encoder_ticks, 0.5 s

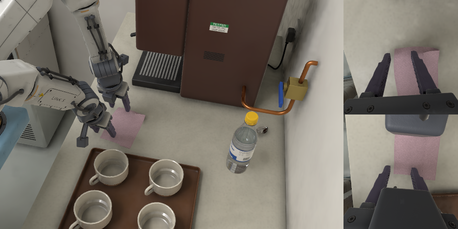R joints -65 60 78 18 22 -34, 509 381 30, 4 37 -93, 99 -12 0, 42. L joints 45 41 129 -109 12 -33, 523 492 30, 4 31 -95, 99 -12 0, 42. Torso joints 766. Camera 787 -284 893, -8 67 -74, 98 19 6
1305,2732,2938,2258,2293,1663,42,2558,2513,3511,806,2181,1668,42,766

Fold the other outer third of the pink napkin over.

1296,2754,2928,2234,2276,1697,42,2569,2544,3507,642,2184,1818,42,766
